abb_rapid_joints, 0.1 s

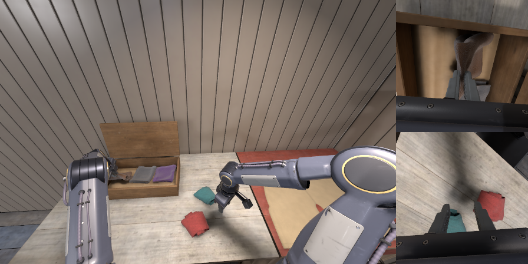R joints 9 23 29 122 -39 52 6, 361 -150 182, 0 0 -100, -65 76 0, 42. L joints 9 59 -41 56 32 50 -134, 637 470 109, 29 0 -96, 96 0 29, 8. Torso joints 562. Base. Camera 62 -6 795, 83 -6 -56, -8 -100 0
T_ROB_R: MoveAbsJ [9.2,22.8,28.5,121.9,-39.3,51.7,6.4], vmax, fine, tool0;
T_ROB_R: g_MoveTo 42.3;
T_ROB_L: MoveAbsJ [8.7,58.6,-40.9,55.6,32.0,50.2,-134.4], vmax, fine, tool0;
T_ROB_L: g_MoveTo 7.8;
Set_torso [562.5];
Set_base [0.0,0.0,0.0];

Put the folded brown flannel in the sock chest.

T_ROB_L: MoveAbsJ [8.8,59.6,-41.4,56.7,30.8,50.7,-134.0], vmax, fine, tool0;
T_ROB_L: g_MoveTo 4.1;
Set_base [0.0,-0.1,0.0];
